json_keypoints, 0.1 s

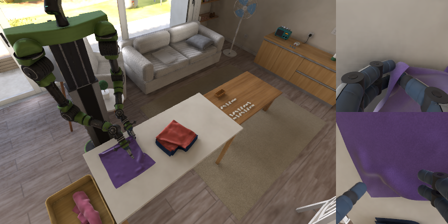R 549 44 877, 33 16 -93, -94 13 -31, 70, tips 0 -44 145, 12 43 146, -12 43 146. L 384 160 804, 46 4 -89, 88 8 47, 0, tips 0 6 146, 12 -4 148, -12 -3 147. Base. Camera 1217 -205 2140, -49 45 -75, 62 78 5
{"right": {"points": [509.6, 24.2, 988.2, 591.4, 38.0, 890.5, 506.8, 49.8, 862.6], "thumb": [0.0, -44.0, 145.3], "index": [11.5, 42.9, 146.4], "middle": [-11.5, 42.9, 146.4]}, "left": {"points": [328.4, 155.0, 910.4, 392.9, 160.7, 808.8, 375.2, 159.2, 799.5], "thumb": [0.0, 6.4, 146.1], "index": [11.5, -3.8, 148.1], "middle": [-11.5, -3.1, 147.0]}, "base": [0.0, 0.0, 0.000]}

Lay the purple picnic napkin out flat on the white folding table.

{"right": {"points": [509.5, 24.1, 988.3, 591.5, 37.9, 890.7, 506.5, 49.7, 862.7], "thumb": [0.0, -44.3, 145.3], "index": [11.5, 43.4, 146.3], "middle": [-11.5, 43.4, 146.2]}, "left": {"points": [328.1, 154.9, 911.4, 392.6, 160.6, 809.8, 374.9, 159.1, 800.5], "thumb": [0.0, -10.7, 137.6], "index": [11.5, 12.2, 140.6], "middle": [-11.5, 9.6, 141.2]}, "base": [0.1, -0.2, 0.000]}
